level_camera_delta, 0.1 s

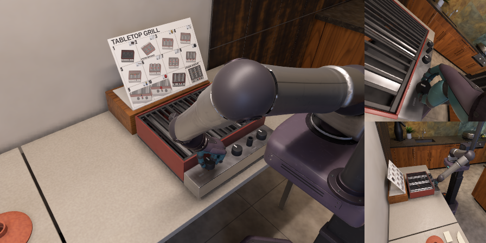R 97 715 653, 1 100 -1, 87 -1 50, 30, tips 15 24 124, 24 69 125, 6 70 125, -10 43 56, -22 42 51. Base. Camera 833, 0 64 77, 100 -1 0

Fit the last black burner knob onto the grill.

R500509500500500500485t501520495i499490498m500489497r500500500l501499501 B500500500
